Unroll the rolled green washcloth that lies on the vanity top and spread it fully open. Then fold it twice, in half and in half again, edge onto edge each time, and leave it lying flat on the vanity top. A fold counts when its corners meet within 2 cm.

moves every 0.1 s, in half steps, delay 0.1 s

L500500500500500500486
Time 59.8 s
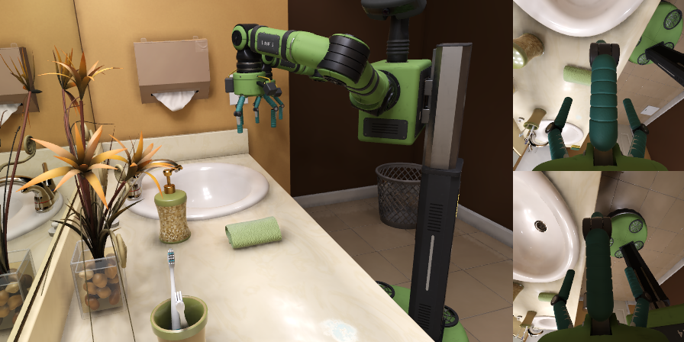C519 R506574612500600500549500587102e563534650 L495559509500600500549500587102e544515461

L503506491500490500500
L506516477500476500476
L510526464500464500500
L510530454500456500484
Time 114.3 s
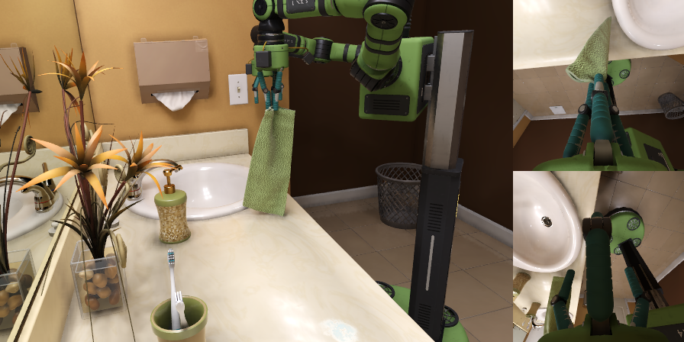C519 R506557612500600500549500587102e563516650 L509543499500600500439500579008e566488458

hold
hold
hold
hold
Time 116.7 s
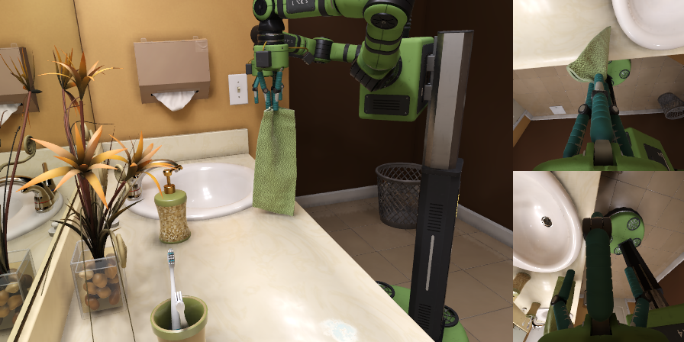C519 R506557612500600500549500587102e563516650 L509543499500600500439500579008e566488458

hold
hold
hold
hold
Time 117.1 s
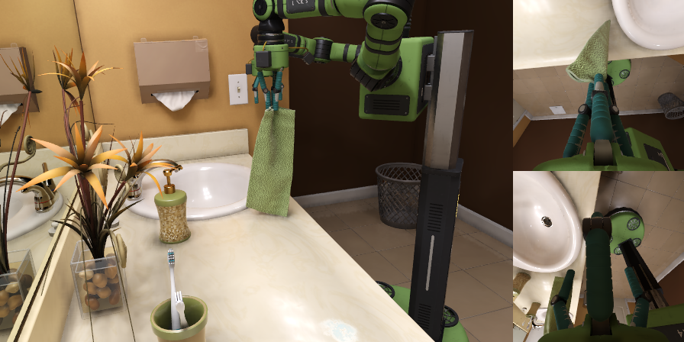C519 R506557612500600500549500587102e563516650 L509543499500600500439500579008e566488458

hold
hold
hold
hold
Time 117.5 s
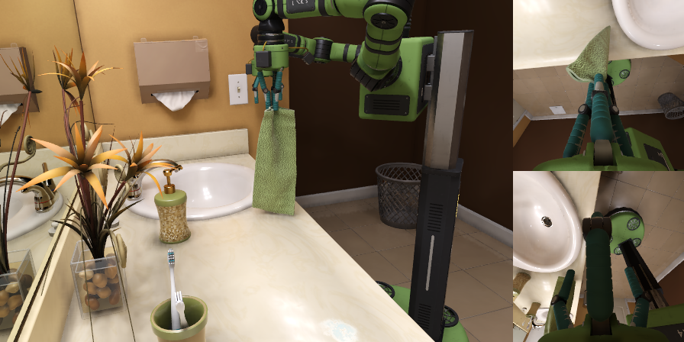C519 R506557612500600500549500587102e563516650 L509543499500600500439500579008e566488458

hold
hold
hold
hold
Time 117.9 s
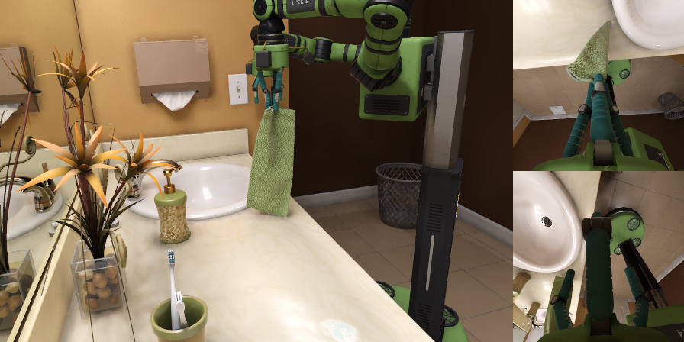C519 R506557612500600500549500587102e563516650 L509543499500600500439500579008e566488458

hold
hold
hold
hold
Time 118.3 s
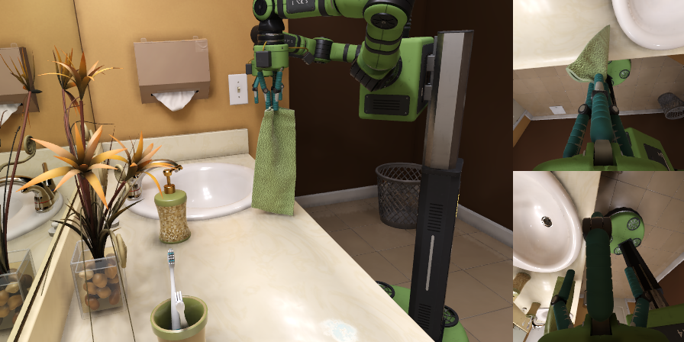C519 R506557612500600500549500587102e563516650 L509543499500600500439500579008e566488458

hold
hold
hold
hold
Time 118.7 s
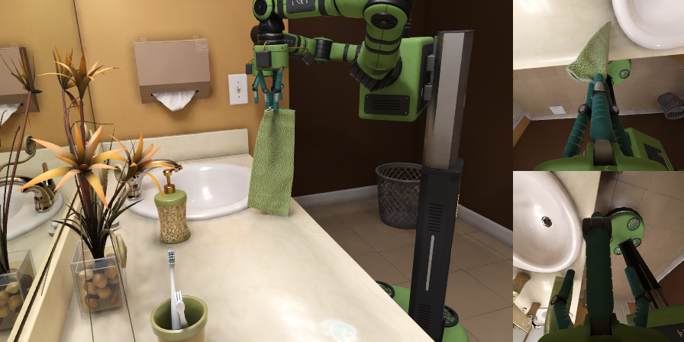C519 R506557612500600500549500587102e563516650 L509543499500600500439500579008e566488458

L505500507500488500500
L513500514500474500500
L518498521500464500500
L522498522500460500500
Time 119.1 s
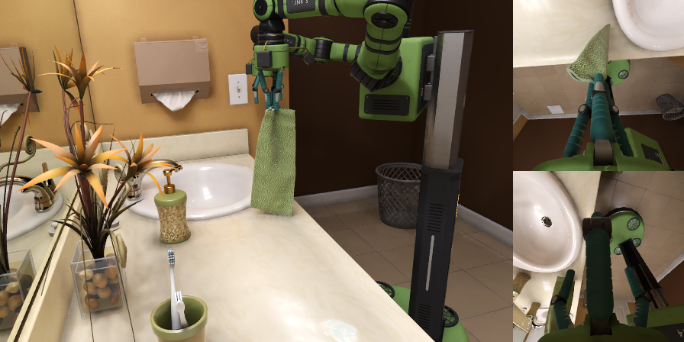C519 R506557612500600500549500587102e563516650 L510543500500600500435500576008e566487458

L522498522500458500500
L522498522500458500500
L522500522500456500500
L523502516500460500500e513494502
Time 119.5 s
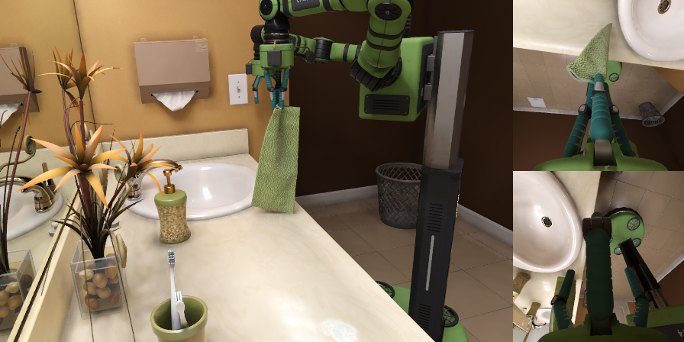C519 R506557612500600500549500587102e563516650 L513543504500600500419500558007e569482461

L525512481500474500500e529522481
L527524438502492500500
L527540404502508500500
L528550387500518500500e577560466
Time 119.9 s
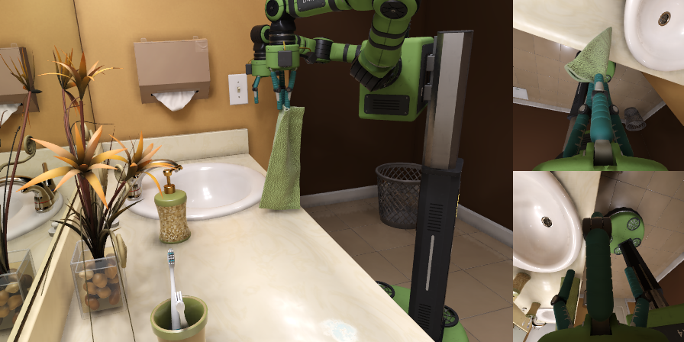C519 R506557613500600500549500587102e563516650 L517545501500600500412500547007e575487458

L525562390498526500500e569568467
L522570396498532500500e560564473
L517576401498534500500e552552483
L515580404498536500500
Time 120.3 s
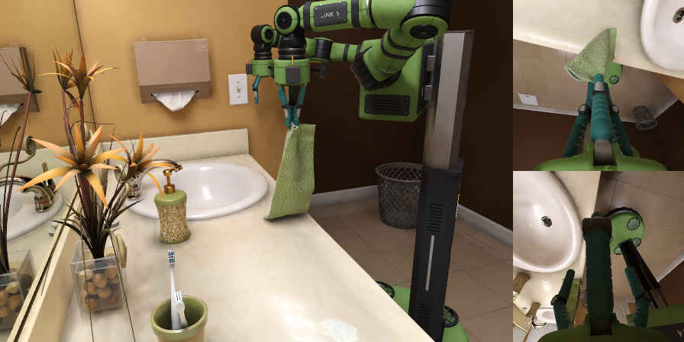C519 R506557612500600500549500587102e563516650 L521554484500600501418499558007e585496453

L515580404498538500500
L513578404498538500500
L514578406498540500500
L512578406498538500500
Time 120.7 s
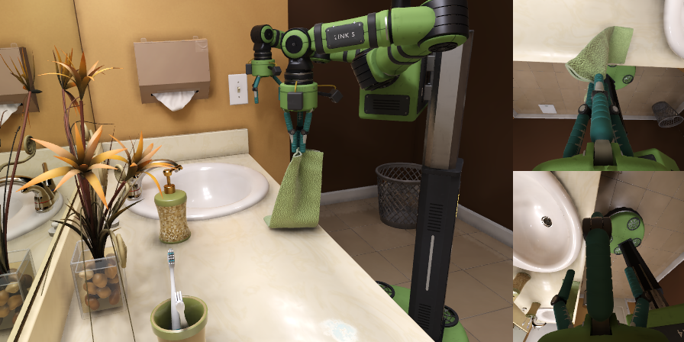C519 R506557612500600500549500587102e563516650 L523566469500600501431499573007e591501452

L512578408498540500500
L512578408498538500500
L514578410498536500500
L516580410498530500500
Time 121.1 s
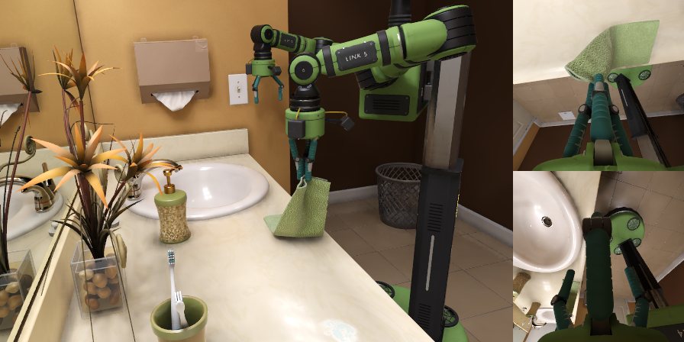C519 R506557612500600500549500587102e563516650 L525578455500600501448499585007e593506451

L517582412498528500500
L517582412498526500500
L517582414498526500500
L515582416498524500500
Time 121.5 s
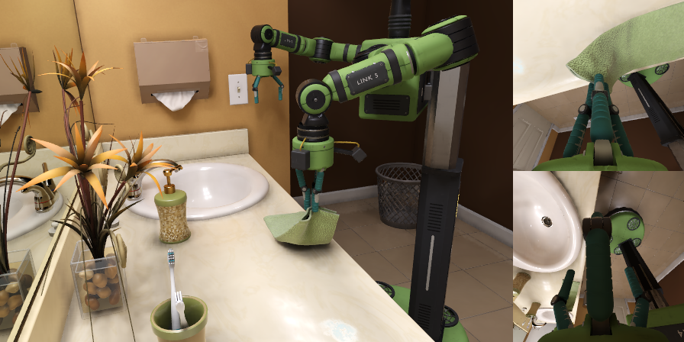C519 R506557612500600500549500587102e563516650 L528591441500600501461499592007e593511450

L512582431500520500500
L508582452500516500500
L504582479
L500578500498506500518
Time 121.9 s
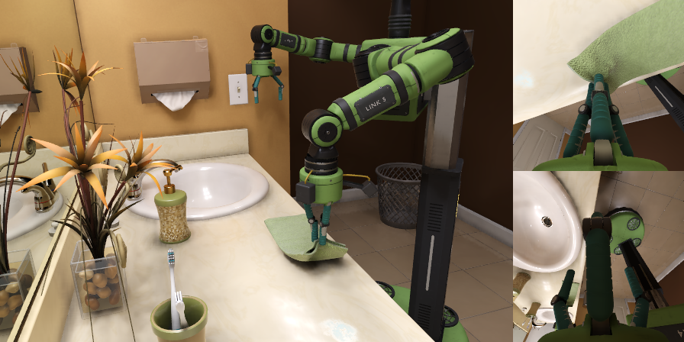C519 R506557612500600500549500587102e563516650 L530604431500600501471499596007e589517448

L497556509
L497530507498502500540
L498508502498500500529
L500494502500498500515
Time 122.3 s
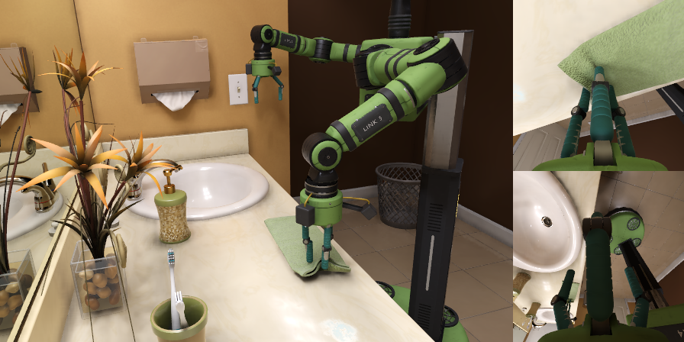C519 R506557612500600500549500587102e563516650 L529612432500600500473500596048e587519448

L500462510500494500500
L496432525500486500506
L490424559500476500500
L486434594500468500504e516462507
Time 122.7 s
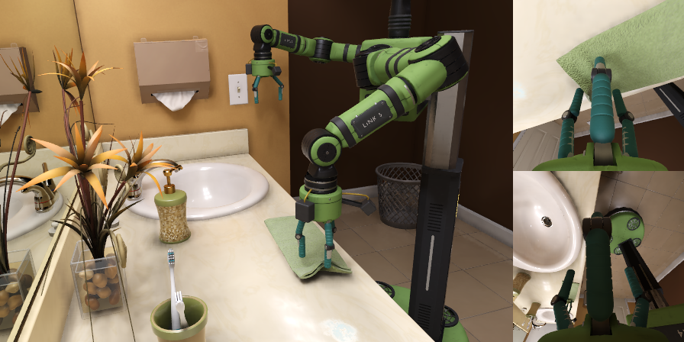C519 R506557612500600500549500587102e563516650 L529607433500600500469500595062e589515449

L483452621500462500500e503470506
L479460634500460500505e494476503
L478464640500460500500e482480501
L479466634502462500500e471488499
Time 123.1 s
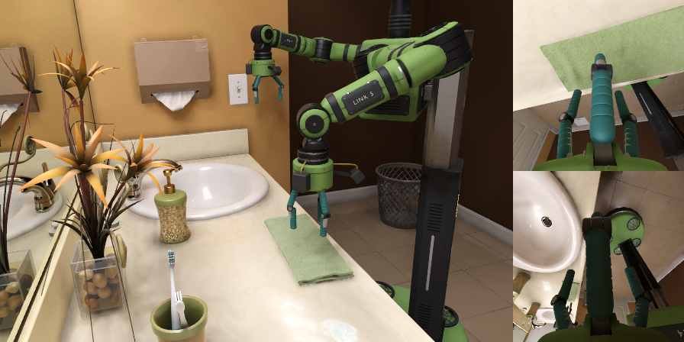C519 R506557612500600500549500587102e563516650 L526598451500600499451500587070e589510449

L488476600502472500500e475494498
Le486500499
L498496523
hold
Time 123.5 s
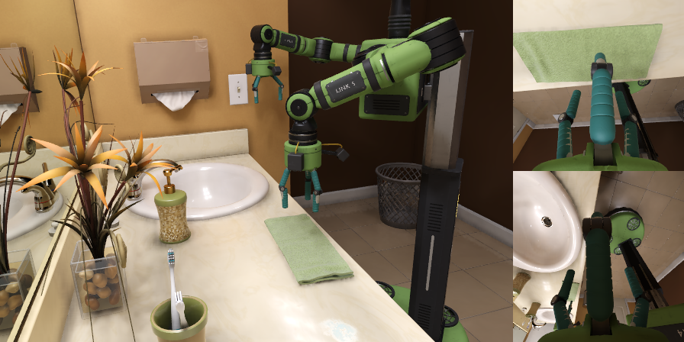C519 R506557612500600500549500587102e563516650 L524595466500600500439500579070e586510449

hold
hold
L503522540500496500483
L506544578500492500466
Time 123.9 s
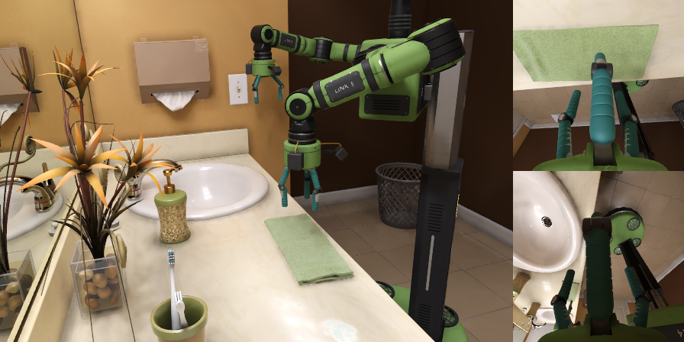C519 R506557612500600500549500587102e563516650 L524595466500600500439500579070e586510449

L511564616500490500500
L511570626500488500479e417532493
L510570612500490500500
L508568588500492500500
